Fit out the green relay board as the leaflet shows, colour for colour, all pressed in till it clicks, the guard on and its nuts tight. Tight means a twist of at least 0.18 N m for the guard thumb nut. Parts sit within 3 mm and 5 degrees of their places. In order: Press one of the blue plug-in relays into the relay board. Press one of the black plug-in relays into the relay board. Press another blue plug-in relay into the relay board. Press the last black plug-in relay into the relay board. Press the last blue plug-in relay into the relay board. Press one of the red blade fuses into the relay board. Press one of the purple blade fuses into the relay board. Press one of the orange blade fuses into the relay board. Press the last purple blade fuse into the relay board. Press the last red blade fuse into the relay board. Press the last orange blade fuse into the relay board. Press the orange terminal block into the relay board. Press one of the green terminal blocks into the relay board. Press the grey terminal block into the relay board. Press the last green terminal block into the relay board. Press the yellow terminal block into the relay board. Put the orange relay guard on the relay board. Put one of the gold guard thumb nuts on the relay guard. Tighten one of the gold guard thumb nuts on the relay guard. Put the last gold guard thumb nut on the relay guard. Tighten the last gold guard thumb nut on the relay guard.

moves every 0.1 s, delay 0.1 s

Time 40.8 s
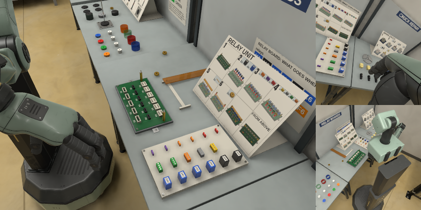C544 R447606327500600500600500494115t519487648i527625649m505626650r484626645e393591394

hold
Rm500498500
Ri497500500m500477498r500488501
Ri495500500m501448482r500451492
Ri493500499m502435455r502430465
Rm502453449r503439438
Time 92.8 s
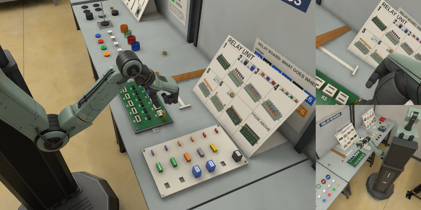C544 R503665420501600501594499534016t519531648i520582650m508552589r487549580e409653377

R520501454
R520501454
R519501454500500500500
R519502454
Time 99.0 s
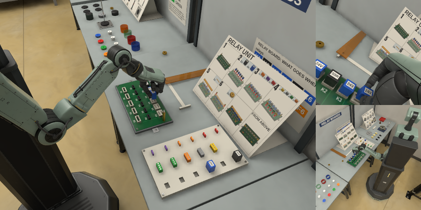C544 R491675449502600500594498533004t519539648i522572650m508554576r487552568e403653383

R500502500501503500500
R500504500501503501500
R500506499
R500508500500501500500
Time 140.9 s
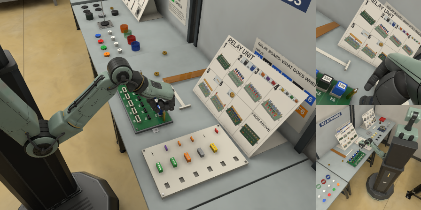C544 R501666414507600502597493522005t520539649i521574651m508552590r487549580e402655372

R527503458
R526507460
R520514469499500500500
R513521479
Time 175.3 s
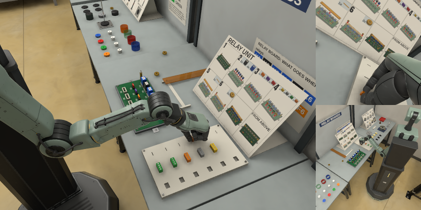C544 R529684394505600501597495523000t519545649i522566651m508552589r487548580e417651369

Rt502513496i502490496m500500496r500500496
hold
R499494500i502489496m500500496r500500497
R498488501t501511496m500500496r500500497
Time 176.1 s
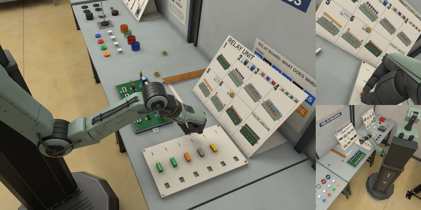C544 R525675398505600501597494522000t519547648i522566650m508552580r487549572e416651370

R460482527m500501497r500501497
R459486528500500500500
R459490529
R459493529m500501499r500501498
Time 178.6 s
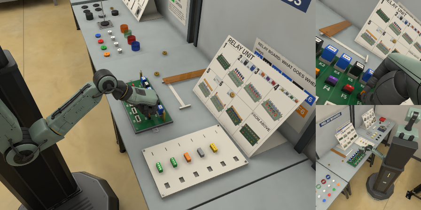C544 R486681425511599503597489523000t520547648i522566650m508554576r487551567e385658367

R499506499500503499500t505526490i505474488
R499508499501505497500i502473487m500500499
R499509500501503497500i498472486
R499511499500501497500i504473487
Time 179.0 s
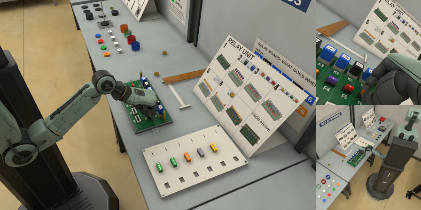C544 R486682425513599504597486519000t518550647i523566650m508554577r487551568e384658366

hold
Rt509524490i505474488r500501499
R501504499499500502500
R502500499499500504500
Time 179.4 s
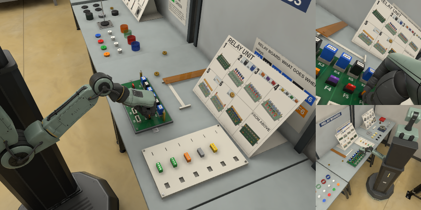C544 R486683425517599504597483519000t517549648i522566650m508554576r487551568e382658365

R502500499499500503500
hold
hold
Rt505513496i503486495
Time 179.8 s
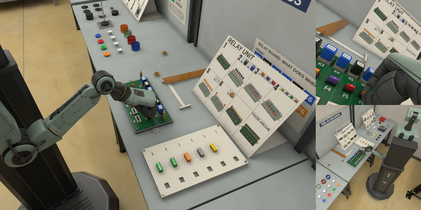C544 R486683425513599503597487519000t518549648i522566650m508554576r487552567e384658366

Rt499500500i500499500
Rt500499500i500501500
hold
Rt501500499i500501499
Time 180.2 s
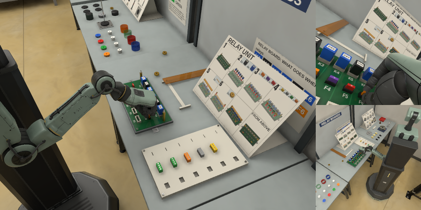C544 R486683425513599503597487519000t517547648i522567651m508554576r487552567e384658366

Rt500500499
Rt501495500i499505500m500500501r500500501
Rt501490500i498510500m500500502r500498505
Rt502488500i498510500m500498508r500498506
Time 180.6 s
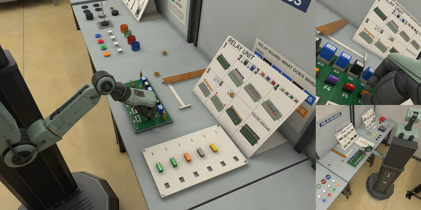C544 R486683425513599503597487519000t517545648i522569650m508554576r487552567e384658366

Rt501493500i499506500m500499505r500499506
Rt501497501m500499508r500499506
Rm500500506r500499506
R500492500m500500506r500498505
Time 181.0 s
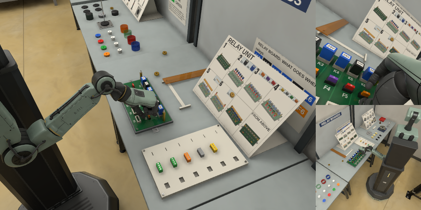C544 R486683425513599503597487519012t519535648i520578650m508553582r487550574e384658366

R500479500
R503471496m500500502
R508472490499500501500
R515478480499499502500
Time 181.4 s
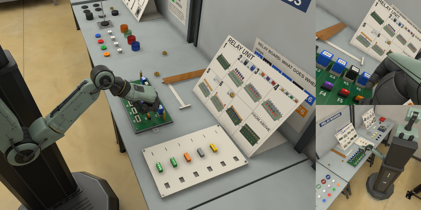C544 R487675424513599503597486519012t519534649i520578650m508552588r487548579e386658367

R523485469
R528492462500499502500
R529496460499498502500
R529501460499498502500
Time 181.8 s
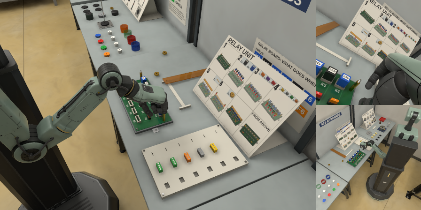C544 R496668412511599503597489520012t519534649i520578650m508552589r487548579e393657369

R529504460
R529505460499499501500
R529507461499498501500
R529510461499499501500
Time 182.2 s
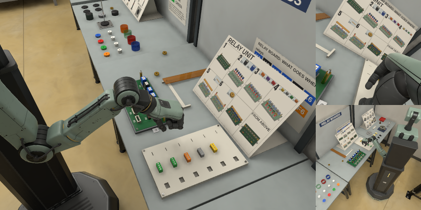C544 R508669394507600502597492523012t519534649i520578650m508552589r487548579e402656367

R528514462499499501500
R524516467499499501500
R517519476
R510520486
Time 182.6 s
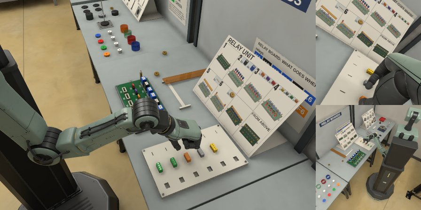C544 R520675377505600502596495526012t519534649i520578650m508552589r487548579e411653363

R503520495
R500516499
hold
R500501501
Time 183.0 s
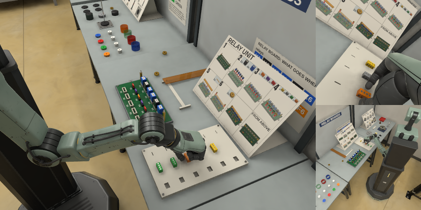C544 R523684373505600502597495526012t519534649i520578650m508552589r487548579e410654362

hold
hold
Rt500504500i500498500
Rt500506500i500496500
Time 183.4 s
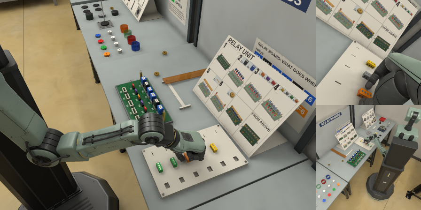C544 R523684373505600501597495526011t519535649i520578650m508552589r487548579e410654362

hold
Rt500505500i500496500
Rt500505500i500496500
Rt500505500i500496500
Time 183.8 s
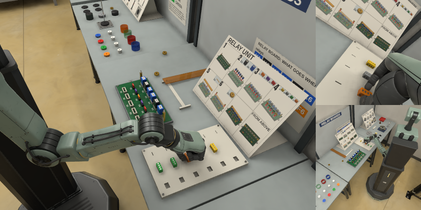C544 R523684373505600501597495526003t519541649i521574650m508552589r487548579e410654362

Rt500499500i501495500
Rt501507497i501494498
Rt502518493i503484494m500500497r500501497
Rt503530488i504476489m500500496r500500496
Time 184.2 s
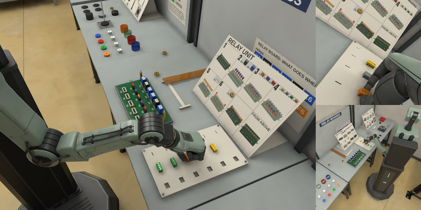C544 R523684373505600501597495526001t520542649i521571650m508552589r487548579e410654362

R499496500t503530488i505473488
R500490500m500500496r500500497
R497484505t504529488m500500496r500500497
R491479513m500500496r500500497
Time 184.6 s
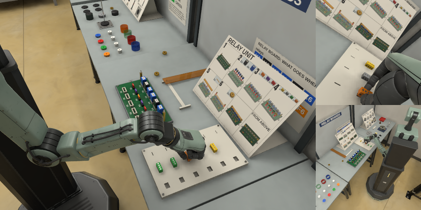C544 R523681374505600501597494525000t519544648i521570650m508552584r487549575e410654362

R482479524m500500496r500501497
R475483535m500500496r500501497
R470487542
R469490544m500501497r500501497
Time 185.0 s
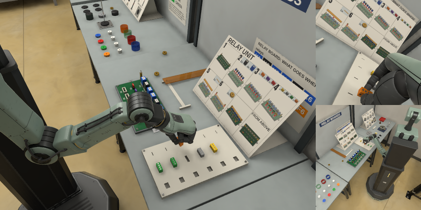C544 R516673384506600501597494525000t519544648i521570650m508553579r487549571e407655365

R469493544
R469495544
R469496544m500501499r500502498
R468496545501500501500
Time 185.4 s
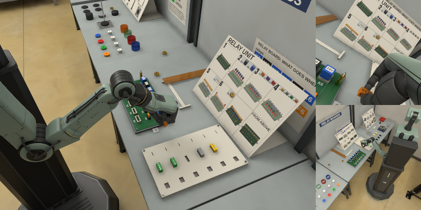C544 R500669406506600501597494525000t519544648i521570650m508554577r487550568e399656369

R468497545
R469498544
R469499544
R469500544
